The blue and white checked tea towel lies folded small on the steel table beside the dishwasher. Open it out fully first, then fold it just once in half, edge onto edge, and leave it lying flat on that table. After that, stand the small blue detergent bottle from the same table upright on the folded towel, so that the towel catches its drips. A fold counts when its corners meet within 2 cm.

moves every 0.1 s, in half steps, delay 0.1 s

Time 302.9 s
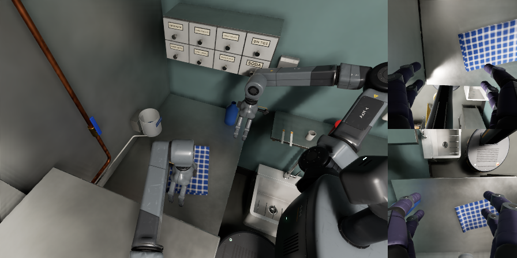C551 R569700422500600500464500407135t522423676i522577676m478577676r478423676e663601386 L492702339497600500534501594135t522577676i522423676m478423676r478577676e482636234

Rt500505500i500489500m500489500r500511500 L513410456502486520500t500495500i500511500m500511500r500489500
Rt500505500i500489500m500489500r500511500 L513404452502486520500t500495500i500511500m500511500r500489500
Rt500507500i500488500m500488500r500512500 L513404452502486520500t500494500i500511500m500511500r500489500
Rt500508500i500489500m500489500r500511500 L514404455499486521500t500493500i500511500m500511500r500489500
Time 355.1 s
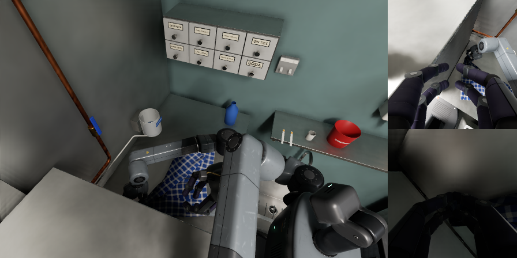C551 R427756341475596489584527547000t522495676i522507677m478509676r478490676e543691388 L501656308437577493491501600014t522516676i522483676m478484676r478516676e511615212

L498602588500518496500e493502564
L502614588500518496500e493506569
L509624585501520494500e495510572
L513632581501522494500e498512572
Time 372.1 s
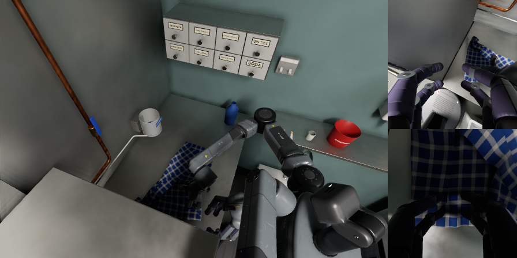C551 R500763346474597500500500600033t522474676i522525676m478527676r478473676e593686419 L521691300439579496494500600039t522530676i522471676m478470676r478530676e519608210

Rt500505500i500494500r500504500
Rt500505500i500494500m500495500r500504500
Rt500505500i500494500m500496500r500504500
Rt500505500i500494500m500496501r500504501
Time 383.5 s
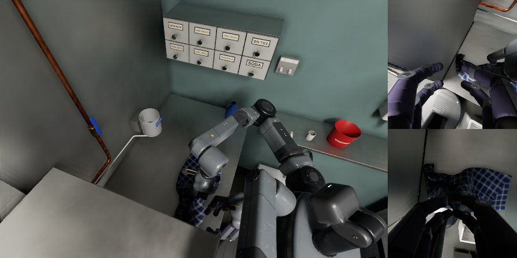C551 R508710337483598503516500599000t522495677i522508678m478510677r478491676e584669416 L522692300439579497495500600039t522530676i522471676m478470676r478530676e519609209

L520542505498524496500
L525554509500530493500
L528560508500534493500
L526556507500532493500
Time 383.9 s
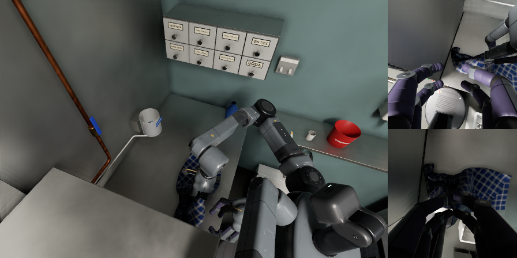C551 R508710337483598503516500599000t522495677i522508678m478510677r478491676e584669416 L527703302443581509517501599039t522530676i522471676m478470676r478530676e514612210

L517534503500520496500
hold
hold
hold
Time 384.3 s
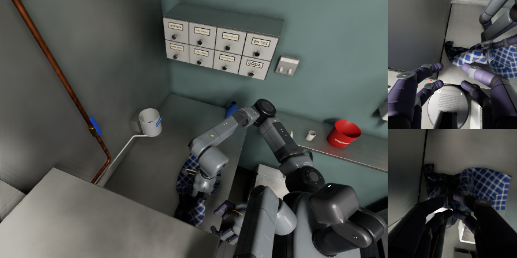C551 R508710337483598503516500599000t522495677i522508678m478510677r478491676e584669416 L529707303445582514526500597039t522530676i522471676m478470676r478530676e512614210

hold
hold
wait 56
R501514494497502498500 L496484500500494500500e507492497
R506530487492502498500 L489466498499488502500e514488492
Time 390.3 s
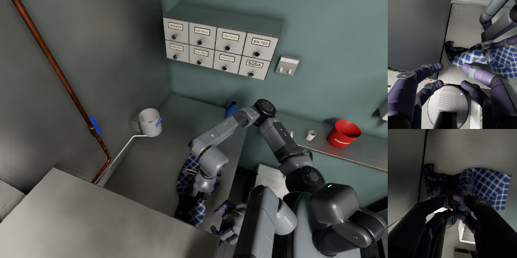C551 R508712337483599502516501599000t522495677i522508678m478510677r478491676e584670416 L529706302445583513524500597039t522530676i522471676m478470676r478530676e513613210

R508552479486504496500 L479444496500480504500e519486488
R511568471480504495500 L474426493501472506500
R513578468478504494500 L471418494501470506500
R513578468479506492500 L473424495501472506500
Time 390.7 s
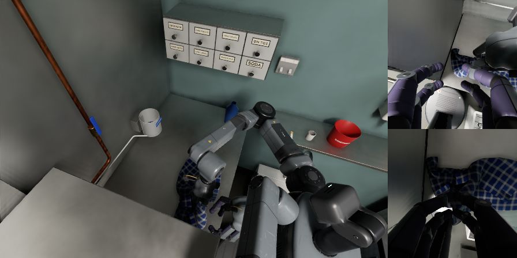C551 R510724331487599491519511598000t522495677i522508678m478510677r478491677e585675417 L524693301441581504508500600039t522530676i522471676m478470676r478530676e516611207

R511574467485506491500 L480444497500478504500
R509568466487504490500 L488466497498486503500
R509564466488502488500e484520495 L494484499
R508562468492502486500 L498496499501498503500e510494499
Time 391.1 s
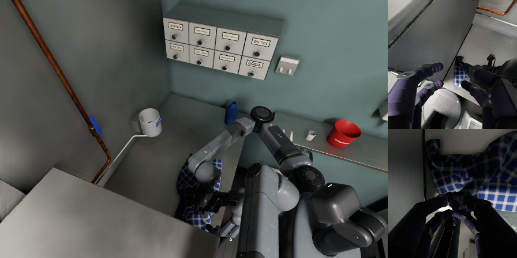C551 R513740323494598481524520595000t522495677i522508678m478510677r478491677e585682417 L520682300440580496494500600039t522530676i522471676m478470676r478530676e519609207

R508560468495502485500 Le507488500
R509560466494500487500e471532487
R508562468494500487500
R506556471494502487500
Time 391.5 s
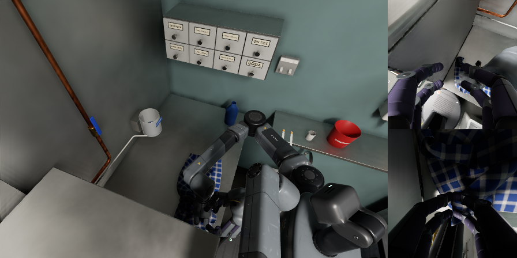C551 R515754316505597476527522594000t522495677i522508678m478510677r478491677e579687415 L520682300439579496493500600039t522530676i522471676m478470676r478530676e520608207

R505542477495502490500
R505528484497502493500
R504514493
hold
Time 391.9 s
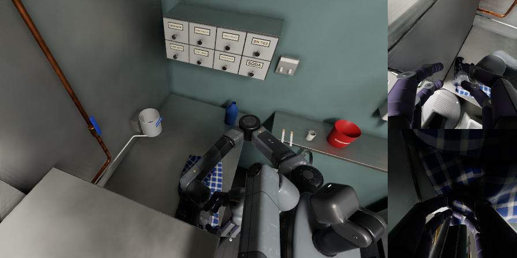C551 R517762311512596473530522593000t522495677i522507678m478510677r478491677e574693412 L520682300439579496493500600039t522530676i522471676m478470676r478530676e520608207

hold
hold
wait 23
Rt500523486i500464478m500467481r500532481
R501498498t500506494i500484489m500486491r500513491
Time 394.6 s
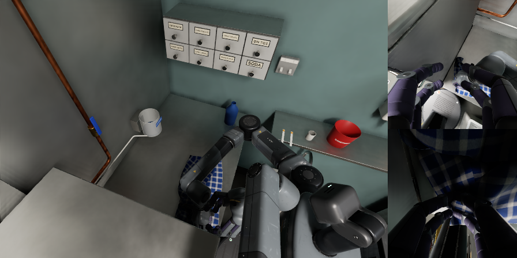C551 R517762311512596473529522593000t522495677i522507678m478510677r478491677e574693412 L520682300439579496493500600039t522530676i522471676m478470676r478530676e520608207

Rt500488498i500511496m500510498r500489498
R500500500t500475500i500523499m500521500r500479500
Rt500478501i500523501m500524502r500476502
Rm500517501r500485501
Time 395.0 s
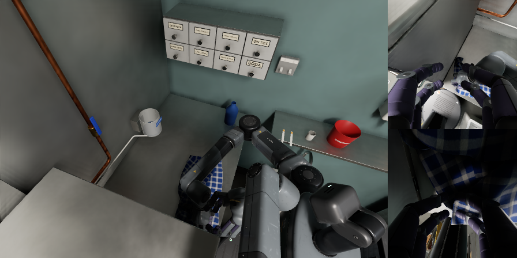C551 R517762311512596473529522593024t522477676i522520675m478521675r478478675e574693412 L520682300439579496493500600039t522530676i522471676m478470676r478530676e520608207

R500500500i500508500m500510500r500495500
Rt500499500i500505500
R500500500i500505500
R500498500m500501500
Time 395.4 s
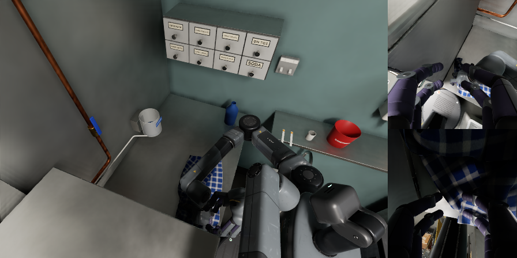C551 R517762311512596474529522593042t522470676i522530676m478534676r478469676e574693412 L520682300439579496493500600039t522530676i522471676m478470676r478530676e520608207

R500498500
R500496500m500499501
R500496500i500499500
R500496500i500498500m500497500
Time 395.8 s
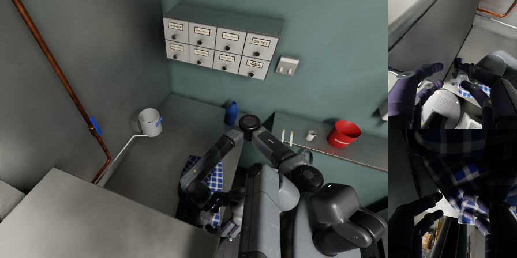C551 R517761311512596474529522593044t522470676i522533676m478534676r478469676e574693412 L520682300439579496493500600039t522530676i522471676m478470676r478530676e520608207

R500494500
R500492500
R498484503
R495468509m500499500
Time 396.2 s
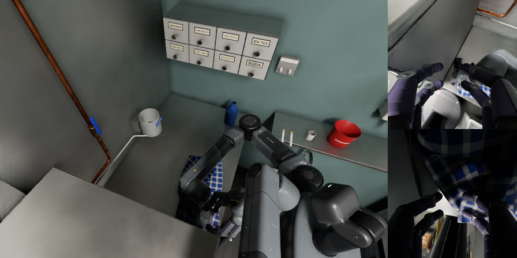C551 R516760312512596473529522593043t522470676i522531676m478532676r478469676e574692412 L520682300439579496493500600039t522530676i522471676m478470676r478530676e520608207

R491456515
R486448522
R483450534503506502500
R476460554511516505500
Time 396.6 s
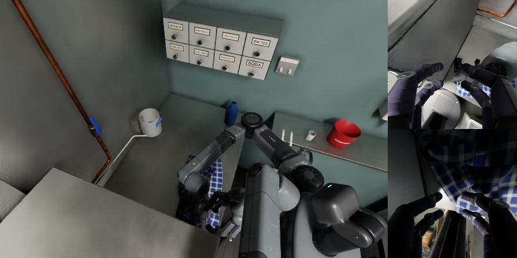C551 R513748317510596474531522593043t522470676i522531676m478531676r478469676e577688414 L520682300439579496493500600039t522530676i522471676m478470676r478530676e520608207

R470472571516522508500
R465482584520526510500
R462486592521530511500e529472511
R461486594523532512500
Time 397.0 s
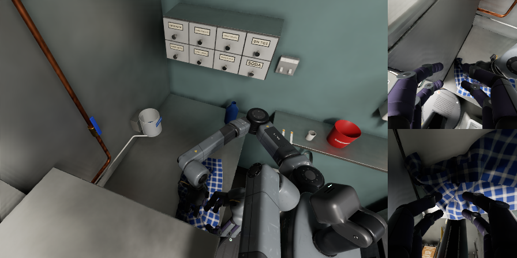C551 R505744335499599487548512587043t522470676i522531676m478531676r478469676e583683416 L520682300439579496493500600039t522530676i522471676m478470676r478530676e520608207

R461486594523532512500
R462488592523530512500
R460488591523530512500
R462488589523530512500
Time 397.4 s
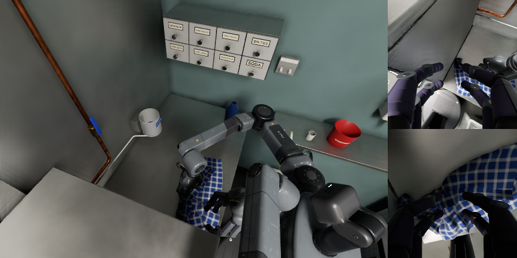C551 R496741357489599505567504574043t522470676i522531676m478531676r478469676e587679418 L520682300439579496493500600039t522530676i522471676m478470676r478530676e520608207

R466490578520526510500
R477492556516520508500
R486494534511512505500
R493498512
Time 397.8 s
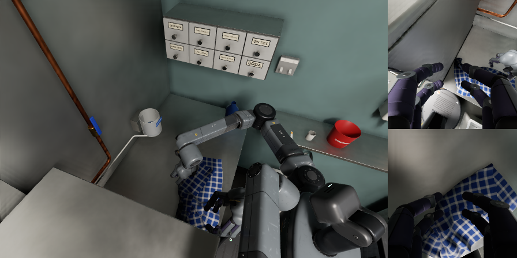C551 R490739371485597518578500563043t522470676i522531676m478531676r478469676e588678418 L520682300439579496493500600039t522530676i522471676m478470676r478530676e520608207

hold
hold
hold
L499502502
L499508506500502500500
